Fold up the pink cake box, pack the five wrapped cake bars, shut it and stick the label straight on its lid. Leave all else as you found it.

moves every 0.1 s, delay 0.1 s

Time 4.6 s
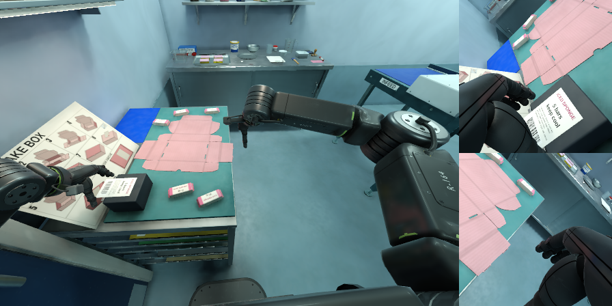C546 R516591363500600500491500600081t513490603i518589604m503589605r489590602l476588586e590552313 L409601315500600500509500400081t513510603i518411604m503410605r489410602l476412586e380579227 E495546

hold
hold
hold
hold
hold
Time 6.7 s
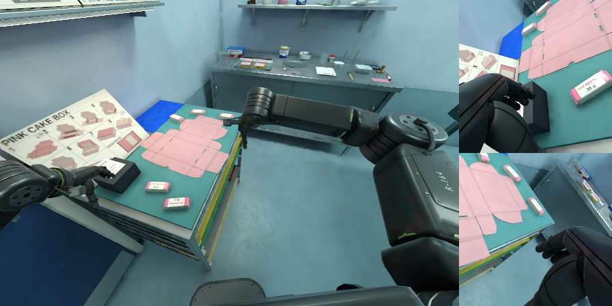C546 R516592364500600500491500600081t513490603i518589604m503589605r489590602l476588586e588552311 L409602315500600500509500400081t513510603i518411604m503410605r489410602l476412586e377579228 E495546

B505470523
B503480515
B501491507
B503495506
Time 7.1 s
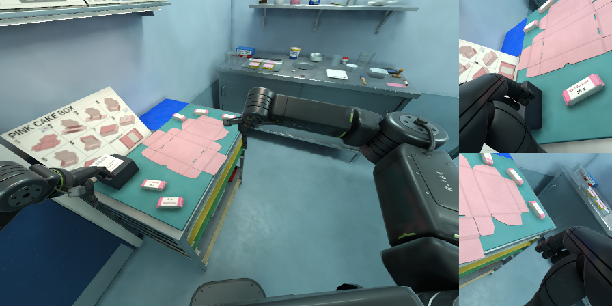C546 R516592363500600500491500600081t513490603i518589604m503589605r489590602l476588586e589552313 L409601315499600500509500400081t513510603i518411604m503410605r489410602l476412586e378580227 E495546

B509491514
B516483526
B523475538
B529469548
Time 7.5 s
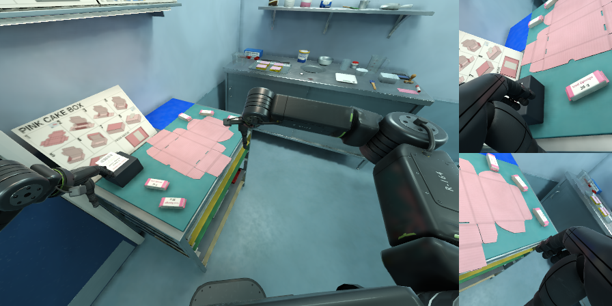C545 R517591364501600500491500600081t513490603i518589604m503589605r489590602l476588586e592552312 L410602316500600500509500400081t513510603i518411604m503410605r489410602l476412586e380579229 E495546

B535463556
B540459563
L499500499 B544455570
B547453574
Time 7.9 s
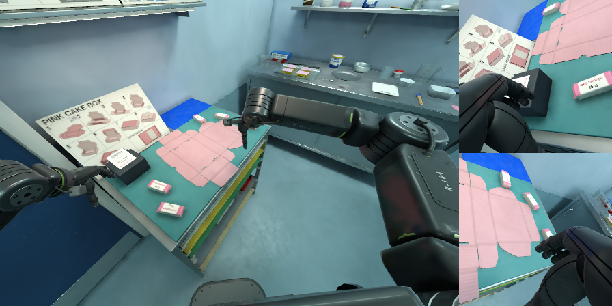C545 R516591364500600500491500600081t513490603i518589604m503589605r489590602l476588586e590552314 L409602316500600500509500400081t513510603i518411604m503410605r489410602l476412586e380579228 E495546

B548452576
B548452577
B547452576
B546454572
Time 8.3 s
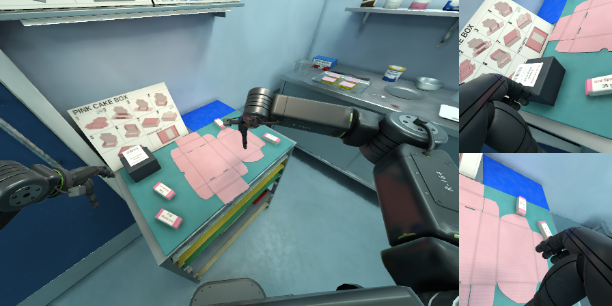C546 R516592364500600500491500600081t513490603i518589604m503589605r489590602l476588586e590552308 L409602315500600500509500400081t513510603i518411604m503410605r489410602l476412586e377579228 E495546

B542457566
B537461560
B532467552
B526473542
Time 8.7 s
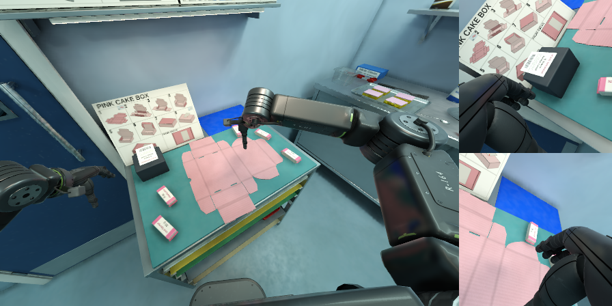C546 R516592363500600500491500600081t513490603i518589604m503589605r489590602l476588586e589552312 L409601315500600500509500400081t513510603i518411604m503410605r489410602l476412586e379580226 E495546

B519479532
B512486521
B506494509
hold
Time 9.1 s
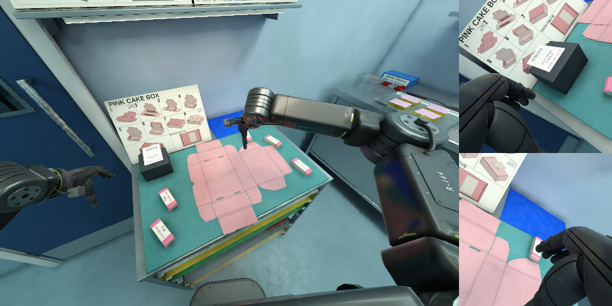C546 R516592363500600500491500600081t513490603i518589604m503589605r489590602l476588586e590552312 L409601315500600500509500400081t513510603i518411604m503410605r489410602l476412586e379580225 E495546

hold
hold
hold
hold
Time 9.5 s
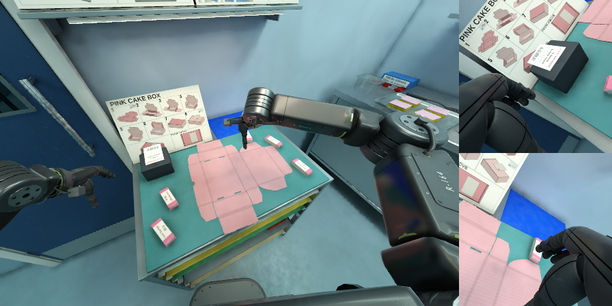C546 R517591363500600500491500600081t513490603i518589604m503589605r489590602l476588586e591552313 L409602315500600500509500400081t513510603i518411604m503410605r489410602l476412586e380580227 E495546

hold
hold
hold
hold
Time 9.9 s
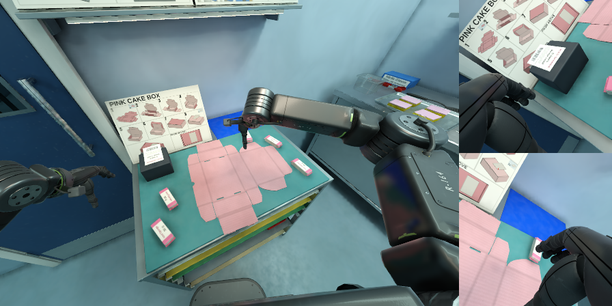C546 R516592363500600500491500600081t513490603i518589604m503589605r489590602l476588586e590552313 L409602315500600500509500400081t513510603i518411604m503410605r489410602l476412586e380580227 E495546

Ri499500500m500490501r500495501l500499500
Ri497500500m500463490r500472498l501485506
Ri496500500m501451469r501448478l504459500
Ri496500500m502463462r502454460l506448479
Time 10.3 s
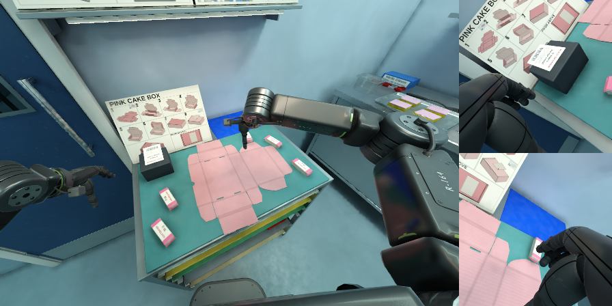C546 R516592363500600500491500600069t513490603i515589604m504553594r491559599l478569592e590552313 L409602315500600500509500400081t513510603i518411604m503410605r489410602l476412586e380580227 E495546

Rm501484471r501475458l504463462
Rl501486466
Rm500498494r501499494l500500482
Rm500499496r500500498l500500495
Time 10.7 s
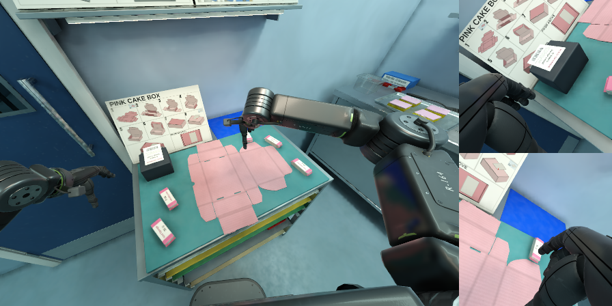C546 R516591363500600500491500600061t513489603i513589604m505537565r492534558l481532552e590552313 L409602315500600500509500400081t513510603i518411604m503410605r489410602l476412586e380580227 E495546

Rr500500498l501500498
L501502501500500499500
L503507504500500496500e503508504
Rr500500499 L506513510499501492500e505516508
